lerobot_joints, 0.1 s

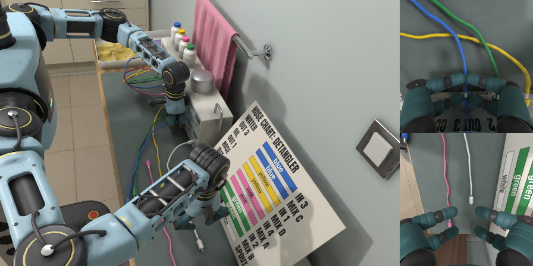R joints 75 82 -76 111 87 -89 29, 417 -384 910, 0 0 -100, 100 0 0, 24, tips 19 -20 109, 19 20 109, -19 20 109, -19 -20 109. L joints 79 22 -93 85 80 -82 -29, 489 56 824, 1 0 -100, 6 100 0, 0, tips 19 5 110, 19 -9 110, -19 -12 109, -19 11 108. Torso joints 659. Base. Camera 224 -723 1590, 31 65 -69, 93 -34 10
{"right_j1.pos": 74.8, "right_j2.pos": 82.3, "right_j3.pos": -76.4, "right_j4.pos": 111.4, "right_j5.pos": 87.4, "right_j6.pos": -89.2, "right_j7.pos": 28.9, "right_grip.pos": 22, "right_thumb_x.pos": 18.6, "right_thumb_y.pos": -20.0, "right_thumb_z.pos": 109.0, "right_index_x.pos": 18.6, "right_index_y.pos": 20.3, "right_index_z.pos": 109.3, "right_middle_x.pos": -18.6, "right_middle_y.pos": 20.3, "right_middle_z.pos": 108.9, "right_ring_x.pos": -18.6, "right_ring_y.pos": -20.3, "right_ring_z.pos": 109.3, "left_j1.pos": 78.7, "left_j2.pos": 22.4, "left_j3.pos": -93.3, "left_j4.pos": 85.4, "left_j5.pos": 79.7, "left_j6.pos": -81.5, "left_j7.pos": -29.3, "left_grip.pos": 0, "left_thumb_x.pos": 18.6, "left_thumb_y.pos": 5.1, "left_thumb_z.pos": 109.8, "left_index_x.pos": 18.6, "left_index_y.pos": -9.0, "left_index_z.pos": 109.7, "left_middle_x.pos": -18.6, "left_middle_y.pos": -12.3, "left_middle_z.pos": 108.5, "left_ring_x.pos": -18.6, "left_ring_y.pos": 11.2, "left_ring_z.pos": 108.3, "t1.pos": 659.3, "forward.pos": 0.0, "left.pos": 0.0, "turn_left.pos": 0.0}

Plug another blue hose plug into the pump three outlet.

{"right_j1.pos": 74.8, "right_j2.pos": 82.3, "right_j3.pos": -76.4, "right_j4.pos": 111.3, "right_j5.pos": 87.4, "right_j6.pos": -89.2, "right_j7.pos": 28.9, "right_grip.pos": 22, "right_thumb_x.pos": 18.6, "right_thumb_y.pos": -20.4, "right_thumb_z.pos": 109.0, "right_index_x.pos": 18.6, "right_index_y.pos": 20.8, "right_index_z.pos": 108.8, "right_middle_x.pos": -18.6, "right_middle_y.pos": 20.6, "right_middle_z.pos": 108.8, "right_ring_x.pos": -18.6, "right_ring_y.pos": -20.9, "right_ring_z.pos": 108.6, "left_j1.pos": 78.7, "left_j2.pos": 22.4, "left_j3.pos": -93.3, "left_j4.pos": 85.2, "left_j5.pos": 79.8, "left_j6.pos": -81.5, "left_j7.pos": -29.7, "left_grip.pos": 0, "left_thumb_x.pos": 18.6, "left_thumb_y.pos": -2.9, "left_thumb_z.pos": 102.9, "left_index_x.pos": 18.6, "left_index_y.pos": 2.9, "left_index_z.pos": 100.8, "left_middle_x.pos": -18.6, "left_middle_y.pos": -2.4, "left_middle_z.pos": 101.8, "left_ring_x.pos": -18.6, "left_ring_y.pos": 1.4, "left_ring_z.pos": 101.5, "t1.pos": 659.3, "forward.pos": 0.0, "left.pos": 0.0, "turn_left.pos": 0.0}
